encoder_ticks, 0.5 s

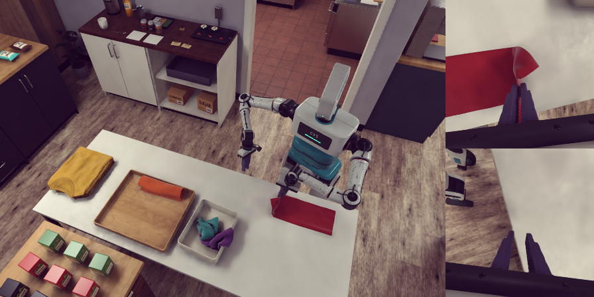R joints 8 73 -25 131 64 -75 -42, 358 -299 71, 21 14 -97, 98 -4 20, 26. L joints 78 23 -88 108 75 -81 106, 397 5 111, 6 -15 -99, 34 -93 17, 6. Torso joints 405. Base. Camera 1344 398 1721, -47 -43 -77, -67 74 -1
2140,2882,1765,3535,2773,1197,1569,26,2932,2307,1042,3282,2905,1121,3253,6,405,0,0,2048

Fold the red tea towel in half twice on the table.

2142,2881,1765,3536,2772,1195,1570,26,2906,2567,1069,3497,2891,1206,3210,6,404,0,0,2048
